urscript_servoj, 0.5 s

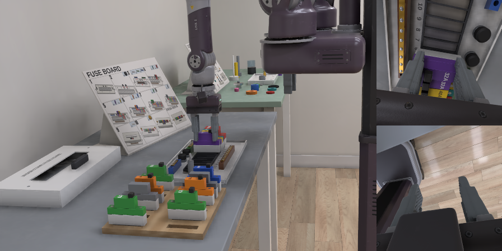R joints 62 28 40 113 -43 0 -19, 186 -425 132, 0 0 -100, 0 -100 0, 58. L joints -26 42 39 99 16 0 -71, 333 56 70, 0 0 -100, 99 15 0, 44. Torso joints 834. Base. Camera -186 1347 427, 40 -89 -22, -92 -39 -6
servoj([1.0858, 0.4843, 0.6897, 1.9730, -0.7583, -0.0039, -0.3243]) # right
rq_move(99) # right
servoj([-0.4508, 0.7334, 0.6846, 1.7229, 0.2764, 0.0032, -1.2471]) # left
rq_move(135) # left
set_torso([0.834])
set_base([0.000, 0.000, 0.0000])

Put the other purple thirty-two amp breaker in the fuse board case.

servoj([1.0851, 0.4873, 0.6858, 1.9740, -0.7580, -0.0036, -0.3239]) # right
servoj([-0.4530, 0.7419, 0.7161, 1.6839, 0.2761, 0.0008, -1.2445]) # left
rq_move(162) # left
